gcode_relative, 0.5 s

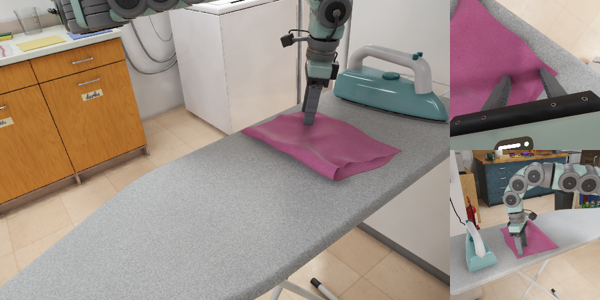R 636 237 895, -13 -8 -99, -54 84 1, 56. Base. Camera 1023 -458 1302, -60 60 -54, 75 66 -10

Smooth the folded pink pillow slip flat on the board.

G91 G1 X5.6 Y-8.9 Z1.0 A-0.2 B-0.2 C-0.2 S46.2
